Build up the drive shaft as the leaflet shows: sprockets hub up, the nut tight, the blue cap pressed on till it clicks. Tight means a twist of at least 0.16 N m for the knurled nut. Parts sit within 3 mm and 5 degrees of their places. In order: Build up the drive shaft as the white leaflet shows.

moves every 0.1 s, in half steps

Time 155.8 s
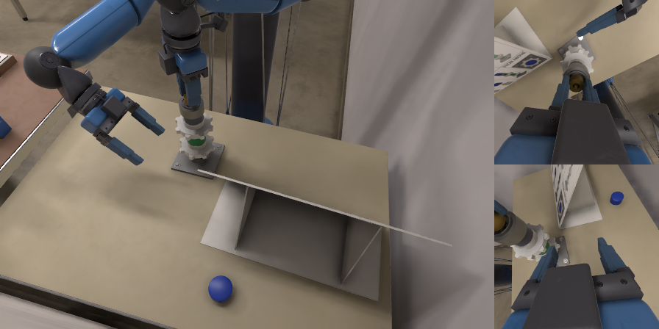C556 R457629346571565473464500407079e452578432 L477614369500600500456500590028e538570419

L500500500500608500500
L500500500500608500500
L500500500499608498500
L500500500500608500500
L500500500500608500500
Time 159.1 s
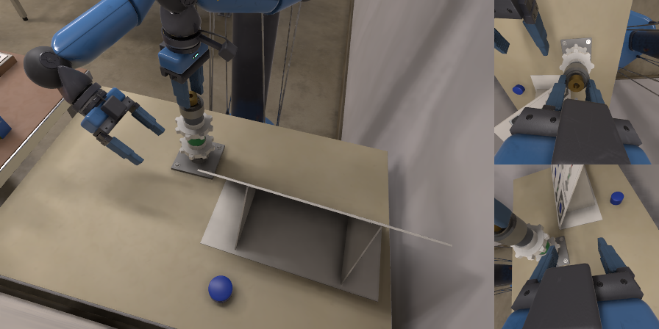C556 R457629346571565473464500407079e452578432 L477614369500600500539500592040e538570419

L500500500500392500500
L500500500500392500500
L500500500500394500500
L500500500500392500500
L500498500500392500500
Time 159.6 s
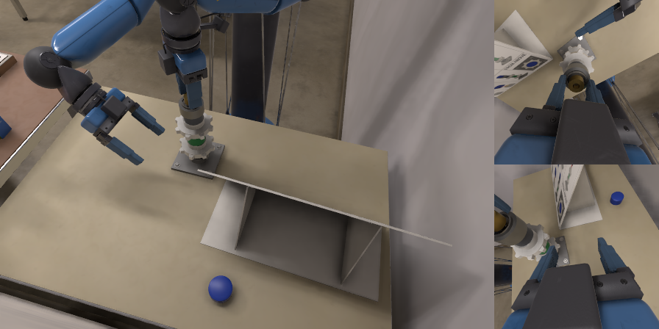C556 R457629346571565473464500407079e452578432 L477614369500600500441500581040e538570419

L500498500500392500500
L500500500500392500500
L501500502500392500500
L501500502500394500500
L500500500500394500500
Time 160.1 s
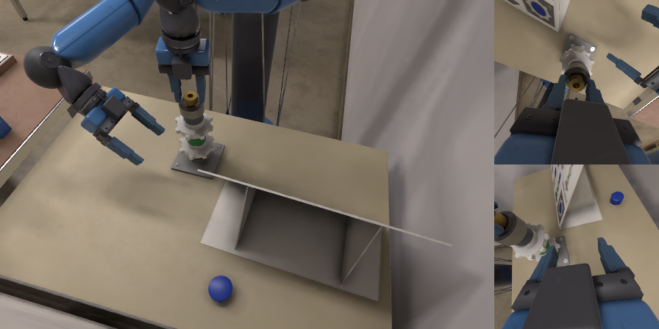C556 R457629346571565473464500407079e452578432 L477614369501600500400501491040e537570419

L500500500500392500500
L500498500500392500500
L500498500498392501500
L500500500498392501496
L500500500500392500500
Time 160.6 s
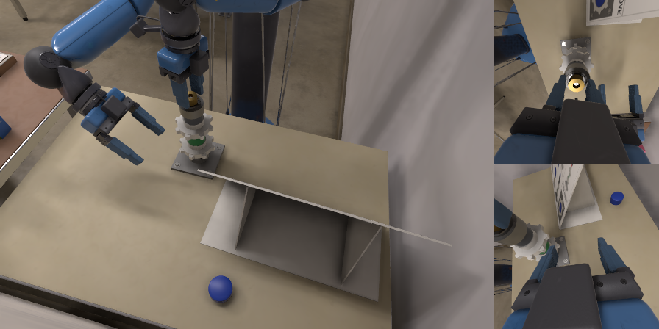C556 R457629346571565473464500407079e452578432 L477614369500600500448500414040e537570419

L502500499500392500500
L500498500500394500500
L501500502500400500500
L500500500498438501500
hold
